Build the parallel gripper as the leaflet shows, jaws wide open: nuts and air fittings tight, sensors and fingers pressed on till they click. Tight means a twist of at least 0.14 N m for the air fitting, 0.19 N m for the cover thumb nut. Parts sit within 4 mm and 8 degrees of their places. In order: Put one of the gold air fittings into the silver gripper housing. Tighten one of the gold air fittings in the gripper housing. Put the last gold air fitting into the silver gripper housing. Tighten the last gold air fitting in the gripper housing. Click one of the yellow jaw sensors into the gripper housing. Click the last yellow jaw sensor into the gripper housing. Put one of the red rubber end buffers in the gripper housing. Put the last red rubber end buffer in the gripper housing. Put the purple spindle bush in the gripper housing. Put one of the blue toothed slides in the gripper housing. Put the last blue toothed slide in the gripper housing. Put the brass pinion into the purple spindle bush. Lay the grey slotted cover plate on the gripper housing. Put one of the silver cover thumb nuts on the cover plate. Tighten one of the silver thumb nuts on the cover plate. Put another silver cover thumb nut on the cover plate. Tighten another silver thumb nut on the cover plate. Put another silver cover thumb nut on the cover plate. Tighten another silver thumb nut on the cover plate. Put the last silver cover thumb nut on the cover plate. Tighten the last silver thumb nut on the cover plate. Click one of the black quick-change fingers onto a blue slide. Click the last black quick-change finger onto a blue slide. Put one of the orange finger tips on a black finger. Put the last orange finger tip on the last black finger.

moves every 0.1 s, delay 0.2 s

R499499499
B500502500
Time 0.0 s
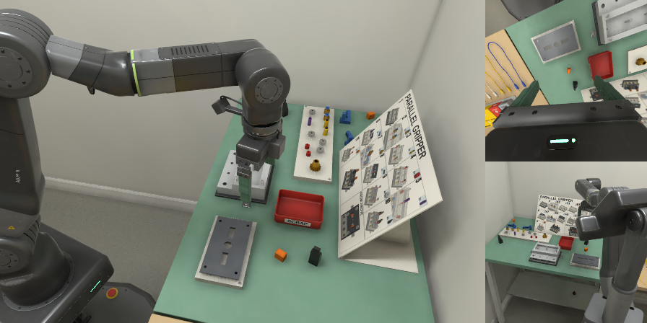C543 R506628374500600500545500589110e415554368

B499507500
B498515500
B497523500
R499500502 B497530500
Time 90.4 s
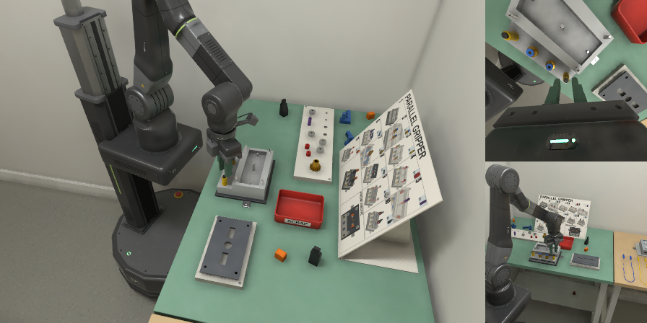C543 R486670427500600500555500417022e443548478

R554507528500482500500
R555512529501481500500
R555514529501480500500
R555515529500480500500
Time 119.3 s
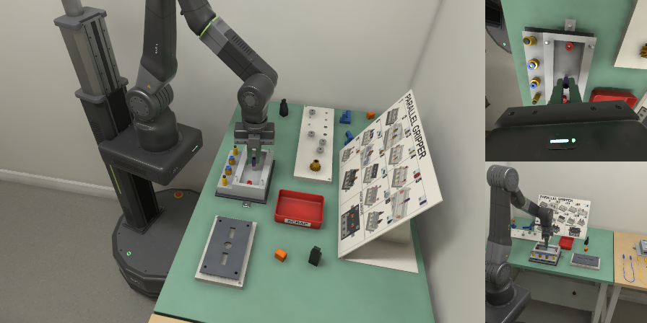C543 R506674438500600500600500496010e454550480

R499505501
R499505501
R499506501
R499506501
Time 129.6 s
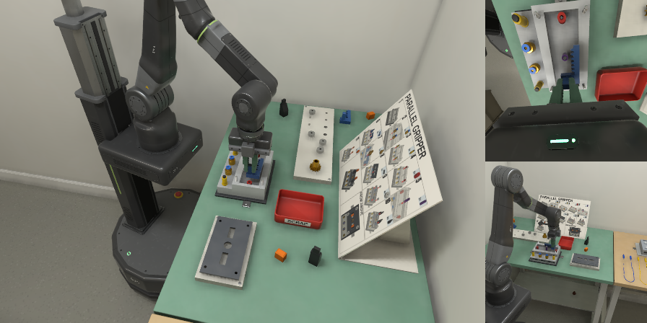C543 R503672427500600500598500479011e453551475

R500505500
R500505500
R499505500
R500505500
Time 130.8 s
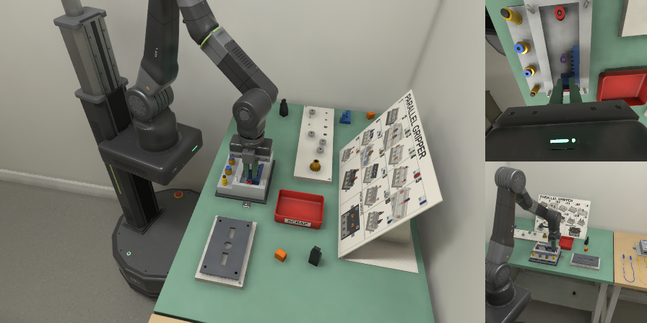C543 R503677427500600500598500479011e457553473

hold
R499500501500500500500
hold
hold
R499500501500500500515
R499500501500500500508
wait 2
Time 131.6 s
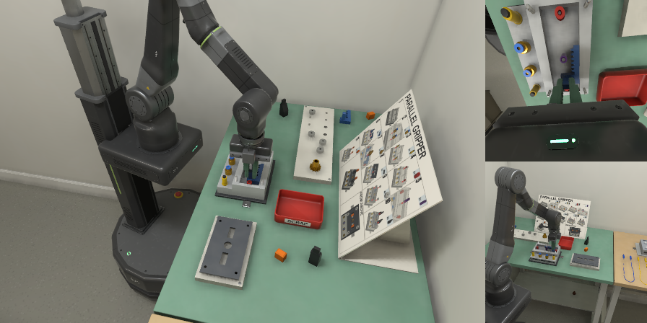C543 R503677427500600500598500479011e457553473

R500499500
hold
hold
hold
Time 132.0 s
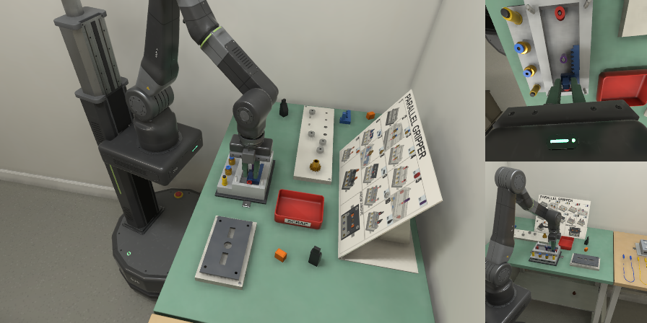C543 R503677427500600500598500479019e457553473

R499486500
R502474503500498500511
R516476517500487500500
R532488531500476500500
R539497537500469500500
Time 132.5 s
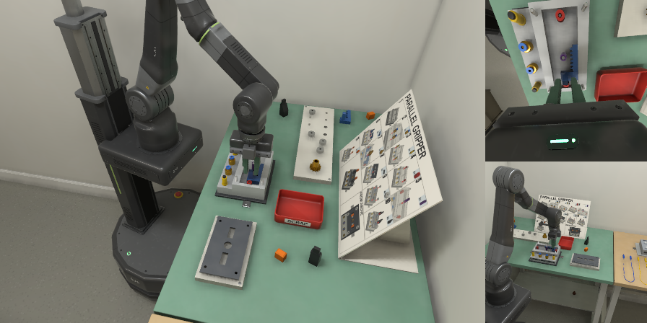C543 R504671427500600500598500480019e454551475

R537501537500467500500
R535502535500466500500
R533502534500466500500
R531502533501466499500
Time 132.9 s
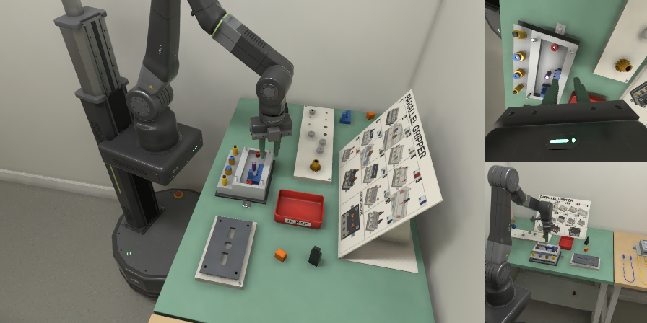C543 R519669441500600500597500522030e458552481

R529503531501466499500
R529502529500466500500
R529501528500466500500
R528501528501466499500
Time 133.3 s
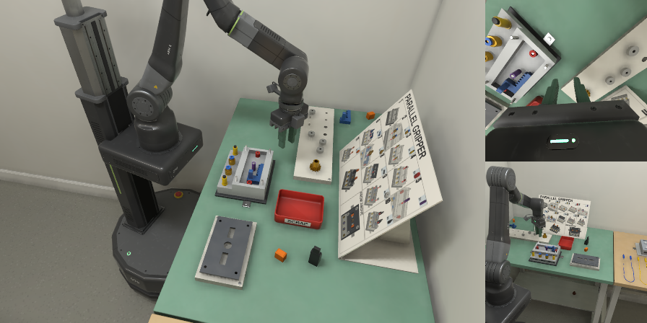C543 R533670456500600500573500568030e466555485

R527501528501467500500
R527500529500467500500
R527501529500466499500
R526501528500466499500
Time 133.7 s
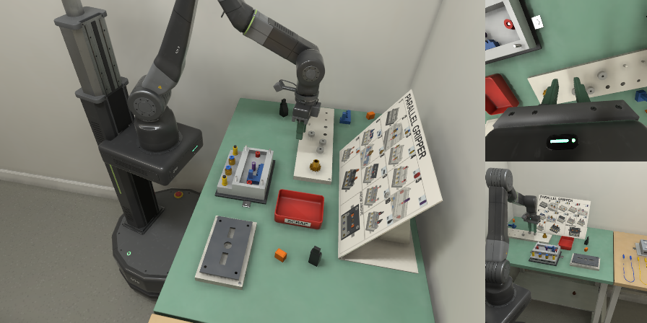C543 R546671468500600500531500595030e474558490

R527501527500466500500
R528501528500466500500
R528502529501466500500
R529501529501466499500
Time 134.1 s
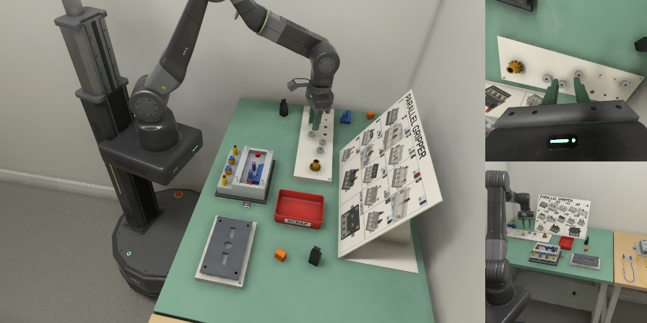C543 R558671480500600499479501598030e481563495

R530501529500467499500
R532501532500467500500
R534502534500466500500
R536504535500467499500
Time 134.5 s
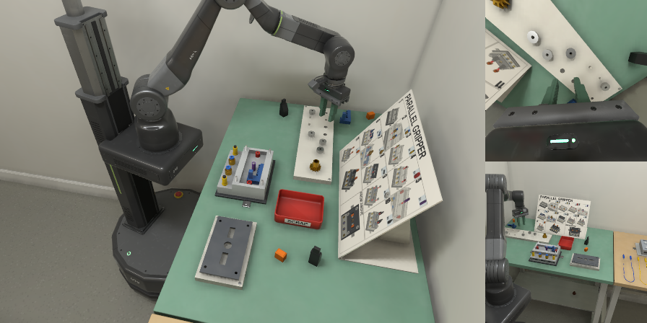C543 R571672493500600500434500575030e490569501

R535507535501469499500
R527511528501476500500
R518513518500485500500
R508510509500493499500
